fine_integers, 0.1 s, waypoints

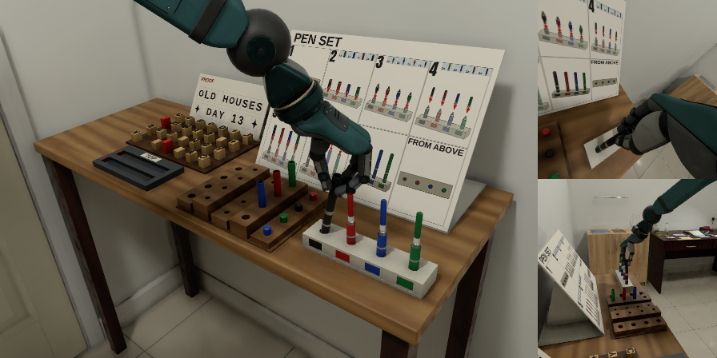R 660 -224 926, 1 22 -98, 77 -62 -13, 3, tips 15 38 124, 23 55 126, 6 56 125. Camera 322 -692 1257, 39 78 -48, 88 -48 -7
66045,-22384,92551,-26600,-12548,-1514,292,1493,3751,12432,2334,5532,12554,633,5555,12480

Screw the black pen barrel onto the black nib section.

65617,-22030,92425,-26826,-13620,-1786,0,1873,5894,11576,2129,4415,12131,596,4939,12148
